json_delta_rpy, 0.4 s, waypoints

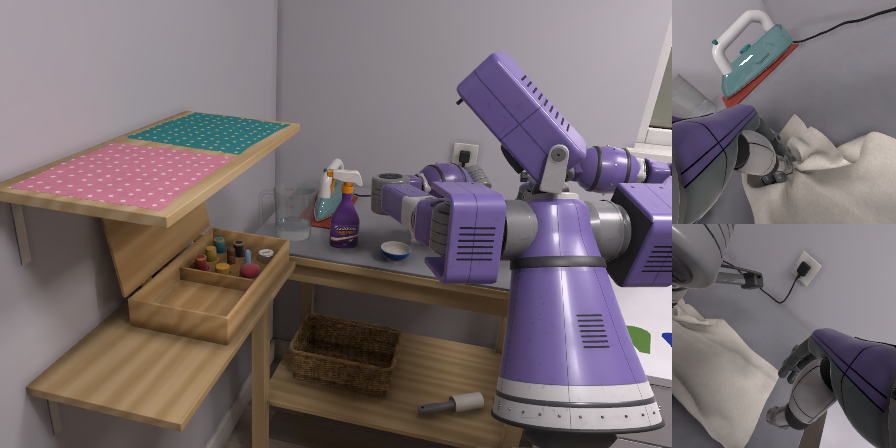R 492 -157 112, 5 0 -100, 99 -10 5, 41, tips 15 19 125, 21 74 125, 4 75 126, -12 75 122. L 582 67 18, 0 0 -100, -62 -79 0, 0, tips 15 -48 124, 23 -55 127, 5 -39 121, -13 -47 122. Base. Camera -860 556 676, 91 -12 -40, -11 -99 6

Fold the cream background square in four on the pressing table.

{"right": {"position": {"x": -0.4, "y": 0.2, "z": -0.3}, "thumb": {"thumb_x": -0.1, "thumb_y": -0.4, "thumb_z": 0.3}, "index": {"index_x": 0.0, "index_y": 0.1, "index_z": 0.0}, "middle": {"middle_x": 0.0, "middle_y": 0.1, "middle_z": 0.0}, "ring": {"ring_x": -0.9, "ring_y": -0.9, "ring_z": 0.9}}, "left": {"position": {"x": 0.1, "y": 0.6, "z": 19.3}, "thumb": {"thumb_x": 4.5, "thumb_y": -36.1, "thumb_z": -20.0}, "index": {"index_x": -3.9, "index_y": 27.7, "index_z": -13.1}, "middle": {"middle_x": 0.0, "middle_y": 2.2, "middle_z": -1.3}}, "base": {"forward": -0.2, "left": 0.2, "turn_left": 0.0}}
